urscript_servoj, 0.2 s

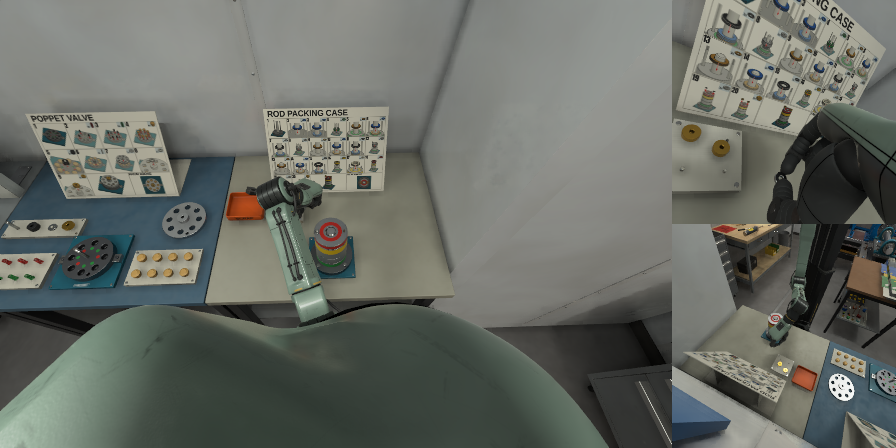R joints -55 16 95 -27 -85 45, 477 427 107, 1 0 -100, 100 10 1, 1, tips 22 41 129, 24 69 131, 8 54 76, -14 51 68. Torso joints 762. Base. Head 34 58. Camera 87 39 878, 44 30 -85, 56 -83 0
servoj([-0.9613, 0.2809, 1.6637, -0.4782, -1.4907, 0.7896])
rq_move(252)
set_thumb([0.022, 0.041, 0.129])
set_index([0.024, 0.069, 0.131])
set_middle([0.008, 0.054, 0.076])
set_ring([-0.014, 0.051, 0.068])
set_torso([0.762])
set_base([0.000, 0.000, 0.0000])
set_head([0.5984, 1.0104])

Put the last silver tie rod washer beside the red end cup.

servoj([-0.9065, 0.2366, 1.8161, -0.3857, -1.5261, 0.5881])
rq_move(255)
set_thumb([0.023, 0.049, 0.126])
set_index([0.026, 0.062, 0.127])
set_middle([0.008, 0.054, 0.075])
set_ring([-0.014, 0.052, 0.068])
set_base([0.000, 0.000, -0.0003])
set_head([0.5959, 1.0104])
